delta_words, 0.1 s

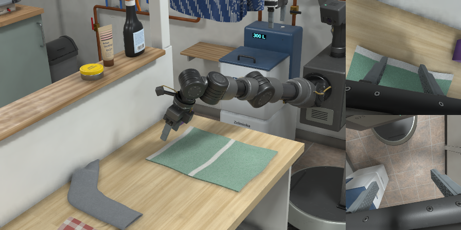R 425 672 2234, 0 100 0, -57 0 -82, 110. L -45 826 1543, -36 91 21, 50 0 86, 65. Camera 879, -2 44 90, 100 4 0

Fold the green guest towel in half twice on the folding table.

R right 0 L down 6 away 1 tipaway 0
